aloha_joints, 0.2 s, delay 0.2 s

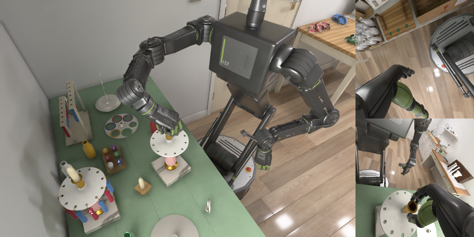R joints 90 6 -81 48 122 -96 -85, 505 15 1029, -1 -1 -100, -67 74 0, 27, tips 15 23 125, 24 67 126, 6 62 126, -10 40 66, -22 39 59. L joints -32 31 -14 125 15 -102 33, 85 269 698, -78 7 -62, -62 -19 76, 96, tips 15 12 123, 21 -106 124, 4 -106 125, -13 -107 122, -28 -104 102. Torso joints 430. Base. Camera 830 400 1630, -48 -49 -73, -71 70 -1
[-0.564, 0.545, -0.238, 2.190, 0.269, -1.786, 0.579, 1.00, 0.015, 0.012, 0.123, 0.021, -0.106, 0.124, 0.004, -0.106, 0.125, -0.013, -0.107, 0.122, -0.028, -0.104, 0.102, 1.575, 0.106, -1.418, 0.845, 2.123, -1.671, -1.491, 0.28, 0.015, 0.023, 0.125, 0.024, 0.067, 0.126, 0.006, 0.062, 0.126, -0.010, 0.040, 0.066, -0.022, 0.039, 0.059, 0.430, 0.000, 0.000, 0.000]

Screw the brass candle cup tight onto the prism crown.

[-0.564, 0.544, -0.239, 2.193, 0.267, -1.789, 0.580, 1.00, 0.015, 0.012, 0.123, 0.021, -0.106, 0.124, 0.004, -0.106, 0.125, -0.013, -0.107, 0.122, -0.028, -0.104, 0.102, 1.578, 0.197, -1.440, 0.996, 2.125, -1.521, -1.299, 0.10, 0.015, 0.031, 0.123, 0.024, 0.062, 0.125, 0.006, 0.059, 0.124, -0.010, 0.040, 0.063, -0.021, 0.039, 0.056, 0.430, 0.000, 0.000, 0.000]
